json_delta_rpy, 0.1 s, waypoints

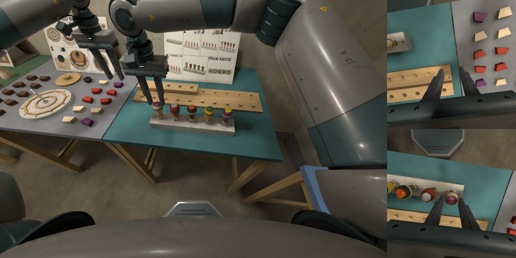R 517 145 128, 0 0 -100, 13 99 0, 38. L 653 340 152, 0 0 -100, 13 99 0, 42. Base. Camera 130 2 470, 59 0 -80, 0 -100 0

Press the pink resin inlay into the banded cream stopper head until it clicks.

{"right": {"position": {"x": -0.7, "y": 0.1, "z": -1.5}, "rotation": {"roll": 0.0, "pitch": 0.0, "yaw": 0.4}}, "left": {"position": {"x": 0.2, "y": -0.2, "z": -0.1}, "rotation": {"roll": -0.4, "pitch": 0.7, "yaw": 0.5}}, "base": {"forward": -0.2, "left": -0.2, "turn_left": 0.0}}
